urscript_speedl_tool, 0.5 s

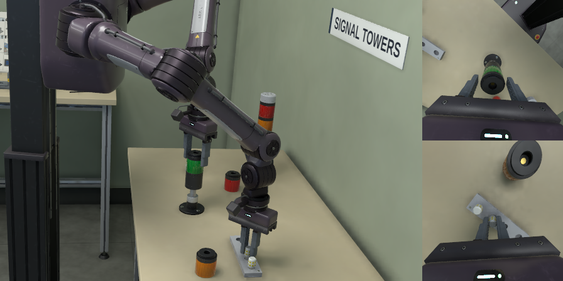R 154 741 1259, -1 100 0, -82 0 57, 16. L 5 614 1534, 0 100 0, -67 0 74, 64. Base. Camera 1538, 3 34 94, 100 -8 0

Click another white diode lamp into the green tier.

speedl(in_tool([-0.043, 0.087, -0.163, 0.00, -0.01, 0.00]), a=5) # right
rq_move(254) # right
speedl(in_tool([-0.068, 0.013, -0.087, 0.00, 0.00, -0.50]), a=5) # left
rq_move(98) # left
set_base([0.000, 0.000, 0.000])
